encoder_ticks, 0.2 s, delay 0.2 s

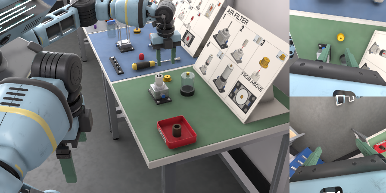R joints 152 51 -86 123 -60 101 -104, 380 -206 263, 0 0 -100, 0 100 0, 110. L joints 134 56 -103 68 -83 89 114, 593 480 100, 0 0 -100, 98 22 -1, 47. Torso joints 309. Base. Camera 558 -724 774, -4 82 -57, 100 2 -5
3783,2625,1066,3452,1368,3197,868,110,3570,2688,880,2827,1104,3056,3347,47,309,0,0,2048

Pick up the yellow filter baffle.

3782,2625,1066,3452,1368,3197,868,110,3529,2679,869,2781,1099,3010,3300,47,309,0,0,2048
